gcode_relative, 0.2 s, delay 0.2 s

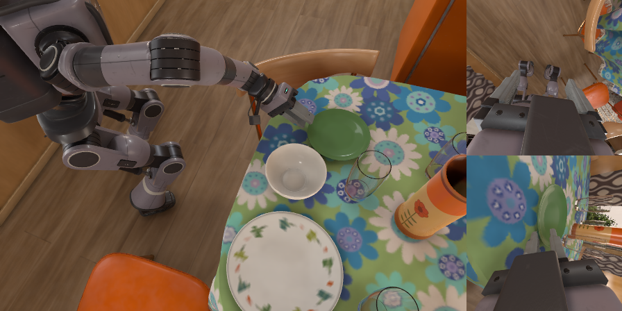R 553 -467 40, 58 -59 -57, 40 -40 82, 24. L 404 -1 270, 0 0 -100, 0 -100 0, 94. Camera 223 -879 775, 12 47 -87, 91 -40 -9

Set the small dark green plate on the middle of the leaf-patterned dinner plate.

T1 G91 G1 X5.7 Y-5.9 Z-2.4 A-0.2 B0.2 C0.2 S24.0
